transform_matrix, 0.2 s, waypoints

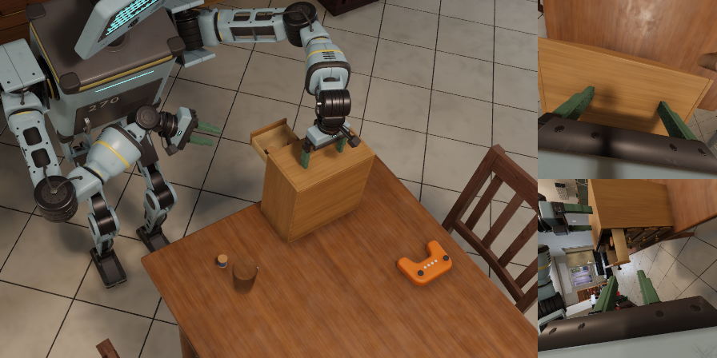R 350 166 266, 35 83 -44, 0 -47 -88, 35. L 568 390 280, 0 0 -100, 0 -100 0, 110. Camera 1397 -464 1665, -48 39 -79, 54 84 8
right matrix: 0.938 0.005 0.346 0.350 -0.304 -0.468 0.830 0.166 0.166 -0.884 -0.438 0.266; gripper: 0.035
left matrix: 1.000 -0.002 0.003 0.568 -0.002 -1.000 0.000 0.390 0.003 0.000 -1.000 0.280; gripper: 0.110

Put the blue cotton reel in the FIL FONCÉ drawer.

right matrix: 0.940 0.002 0.342 0.362 -0.301 -0.470 0.830 0.089 0.162 -0.882 -0.442 0.269
left matrix: 1.000 -0.003 0.000 0.568 -0.003 -1.000 -0.009 0.390 0.000 0.009 -1.000 0.275
